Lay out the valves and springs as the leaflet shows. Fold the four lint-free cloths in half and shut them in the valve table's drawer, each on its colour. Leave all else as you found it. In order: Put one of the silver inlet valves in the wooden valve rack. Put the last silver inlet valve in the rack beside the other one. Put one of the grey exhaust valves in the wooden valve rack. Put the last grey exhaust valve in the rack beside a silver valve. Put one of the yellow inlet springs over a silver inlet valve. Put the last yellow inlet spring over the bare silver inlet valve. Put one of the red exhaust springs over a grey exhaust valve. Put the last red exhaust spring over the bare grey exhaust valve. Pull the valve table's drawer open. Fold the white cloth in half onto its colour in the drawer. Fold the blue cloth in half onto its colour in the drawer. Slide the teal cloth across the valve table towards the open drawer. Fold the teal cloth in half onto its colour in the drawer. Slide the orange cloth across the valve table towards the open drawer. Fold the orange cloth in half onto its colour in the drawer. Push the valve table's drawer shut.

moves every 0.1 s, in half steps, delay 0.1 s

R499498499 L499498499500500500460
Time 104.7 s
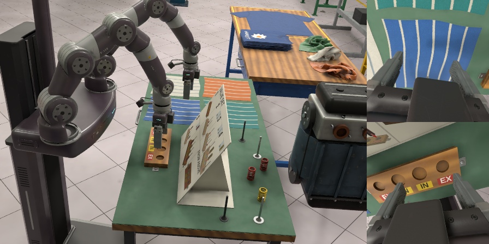C530 R493710570500600500482500402094e458596550 L521707666500600500482500402094e479599644

L508494491498502496460
L524488481497508492460
L540482469494514489469
L556478459491518483500
L563478455490520482500
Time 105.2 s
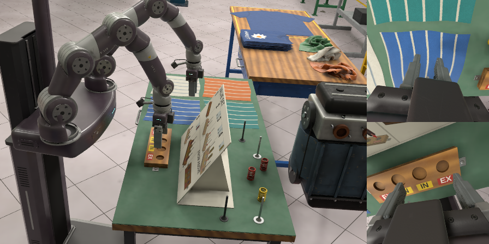C530 R493710570500600500482500402094e458596550 L528704662506600497475498403030e479599642

L564478453488520480500
L564476453490520479500
L565474452490522479500
L565472449490522479500
L565472449487520479500
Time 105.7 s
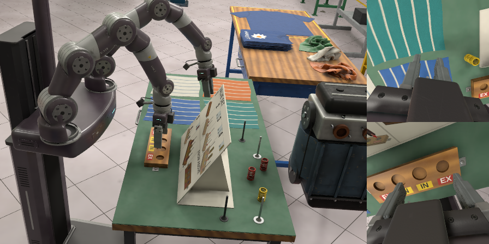C530 R493710570500600500482500402094e458596550 L548698647523596483454496411030e483600638

L564472451487520479500
L563474452490520479500
L564474453490520479500
L563476452488522478500
L560476455490520479500
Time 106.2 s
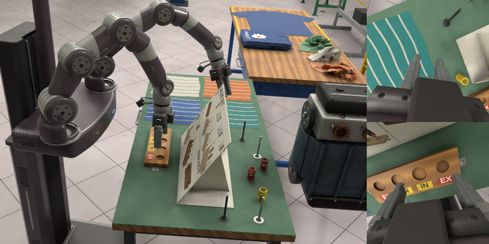C530 R493710570500600500482500402094e458596550 L564692636534589470439496421030e487604636

L557474458490518482500
L546476464491514486500
L532482472494510489500
L518488484497506492500
hold
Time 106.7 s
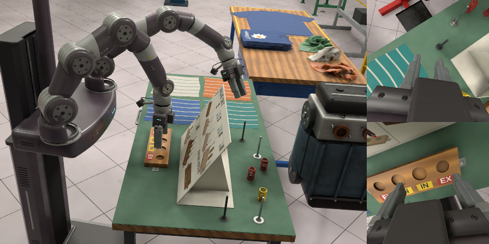C530 R493710570500600500482500402094e458596550 L577687627540582459428500430030e493610635

L498496496
L497498497499500499500
hold
hold
L497502492
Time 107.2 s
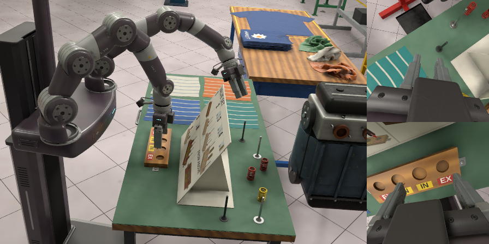C530 R493710570500600500482500402094e458596550 L577687626541581458428500431030e493610635

L498510482501500501500
L498518468
L498528456501500501500
L498532453503500503500
L496534455503500503500
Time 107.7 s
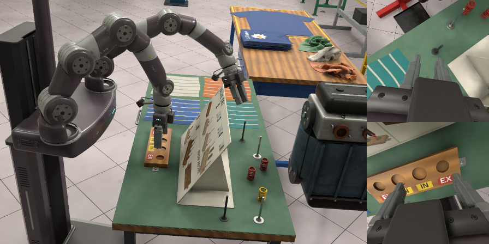C530 R493710570500600500482500402094e458596550 L577692619540582458428500431030e494612632

L498536456
L500538456503500500500
L505540457
L509546459501500501500
L513546466501500501500
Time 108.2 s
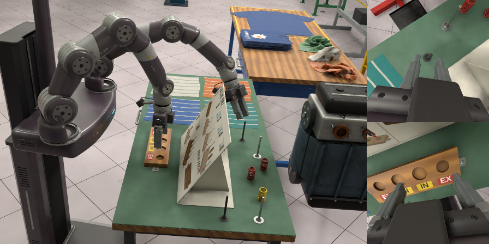C530 R493710570500600500482500402094e458596550 L578704607538583460428500431030e498617625

L515542473
L514532483
L512522487
L508512491
hold
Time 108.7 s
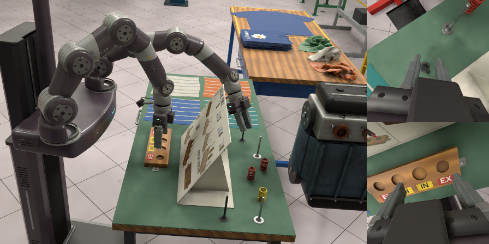C530 R493710570500600500482500402094e458596550 L583714602537584461428500431030e503627621

hold
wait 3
L496496499
hold
hold
L497496497500500500492
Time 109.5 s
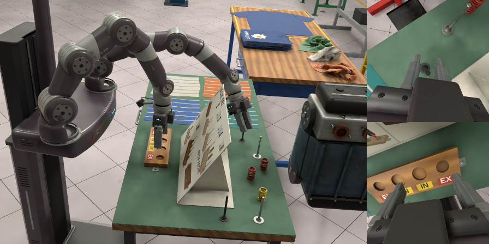C530 R493710570500600500482500402094e458596550 L583714602538584461428500431030e503627621

hold
L497496497500500500492
hold
L497498497500500500494
hold
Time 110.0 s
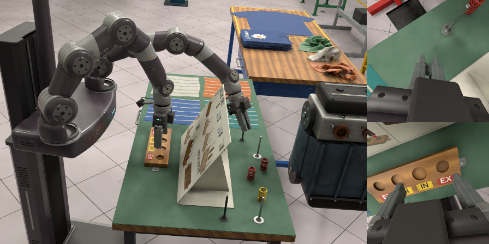C530 R493710570500600500482500402094e458596550 L583714601538584460428500431014e503627621

L497498500500500500497
hold
hold
hold
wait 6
L496478499
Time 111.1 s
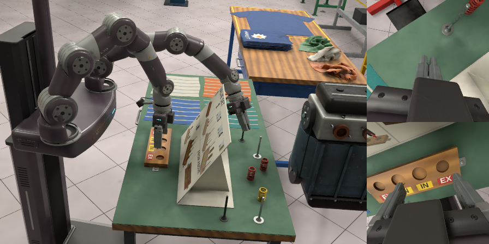C530 R493710570500600500482500402094e458596550 L583714601538584460428500431006e503627621

L494456500
L486438509501498499500
L474434522500496500500
L458444535500494500500
L446464545500490500500
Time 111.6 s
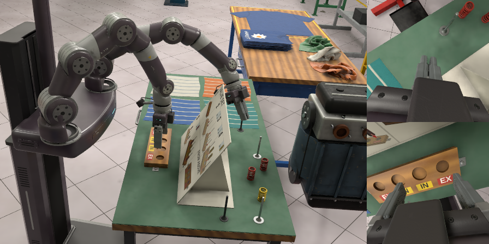C530 R493710570499600500482500402094e458596550 L579701605539583461429500429006e498617622

L439478549501488501500
L435486551501488501500
L430486552501488501500
L429486551500488503500
L428486552500488503500
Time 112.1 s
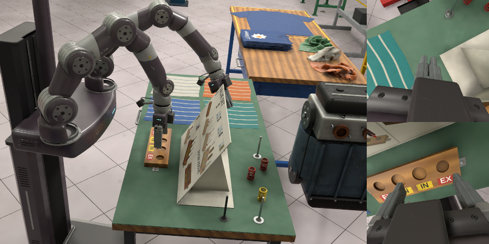C530 R493710570499600500482500402094e458596550 L562696619544583466438501421006e486603628

L429486554501488501500
L433488552501488501500
L437488551500486503500
L437488551499486501500e461474518
L435488551500488500500e459476516
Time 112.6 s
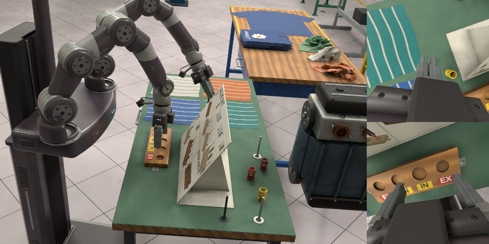C530 R493710570499600500482500402094e458596550 L545692634547584472448500414006e473595633

L437488548501488501500e459480514
L443490542501490501500e463484509
L458492532501492501500e473488508
L472494520501494501500e485494505
L486496509e493498502
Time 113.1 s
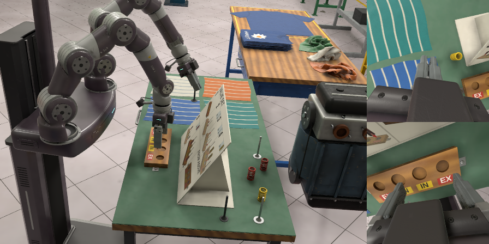C530 R493710570500600500482500402094e458596550 L530690645549584477457500410006e462589636

L494498503e499500501
Le501500501
hold
hold
R497492497 L497490497
